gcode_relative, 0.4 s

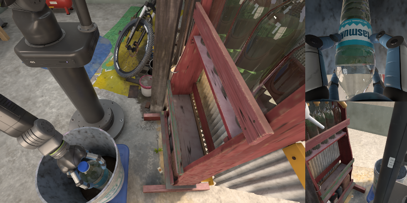R 529 226 144, 31 51 -80, -31 85 43, 83, tips 0 -51 146, 49 0 146, 1 48 146, -52 -1 146. Camera 655 445 784, -59 4 -80, 4 100 2

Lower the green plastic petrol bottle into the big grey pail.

G91 G1 X-0.5 Y0.4 Z-49.1 A0.0 B0.0 C0.0 S68.1
